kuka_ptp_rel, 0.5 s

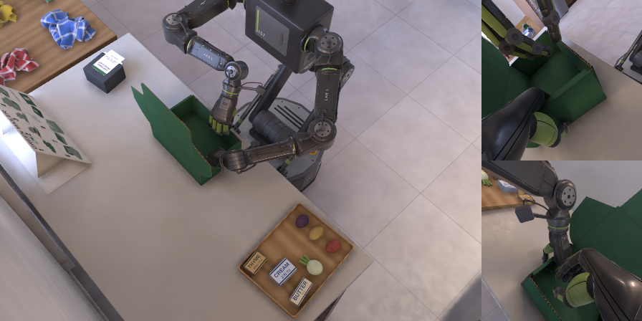R joints 89 5 -88 102 52 -82 81, 437 124 920, 2 5 -100, 95 32 3, 11, tips 15 35 124, 21 60 125, 4 63 125, -13 62 122, -28 64 109. L joints 75 41 -85 74 114 -67 -71, 519 174 804, 2 2 -100, 7 100 3, 3, tips 17 -41 121, 20 -59 124, 5 -59 123, -13 -59 121, -27 -60 108. Torso joints 349. Base. Camera 1149 892 2506, -36 -35 -87, -72 70 1

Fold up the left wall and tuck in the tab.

R: PTP_REL {A1 -2.44, A2 -8.26, A3 -2.31, A4 -7.98, A5 -3.73, A6 -2.84, A7 7.67}
R: GRIP(12.5)
R: SET_thumb({thumb_x 0.0, thumb_y -1.7, thumb_z 0.9})
R: SET_index({index_x -0.1, index_y 0.9, index_z 0.8})
R: SET_middle({middle_x 0.0, middle_y -1.5, middle_z 0.2})
L: PTP_REL {A1 -0.61, A2 -0.36, A3 -0.17, A4 -0.51, A5 -0.16, A6 0.53, A7 -0.46}
L: GRIP(0.0)
SET_torso({t1 6.9})
